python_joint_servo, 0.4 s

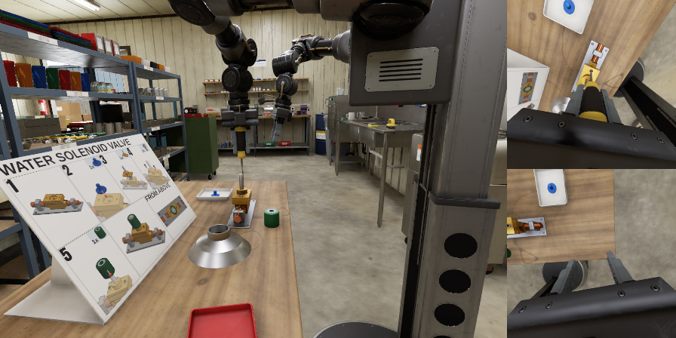R joints 108 51 -125 139 -60 -20 149, 405 -298 204, 23 9 -97, 37 -93 0, 55. L joints 101 -5 -110 98 -69 10 126, 442 -17 202, -2 2 -100, -91 -41 1, 29. Torso joints 804. Camera 137 759 336, 32 -92 -23, -95 -32 -3
right.servo_j([1.891, 0.883, -2.186, 2.422, -1.055, -0.348, 2.608])
right.gripper.move(0.055)
left.servo_j([1.760, -0.086, -1.922, 1.704, -1.198, 0.167, 2.207])
left.gripper.move(0.029)
torso.move(0.804)

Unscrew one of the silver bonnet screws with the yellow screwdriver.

right.servo_j([1.893, 0.884, -2.187, 2.424, -1.056, -0.349, 2.610])
left.servo_j([1.790, -0.086, -1.916, 1.723, -1.199, 0.186, 2.104])
left.gripper.move(0.000)
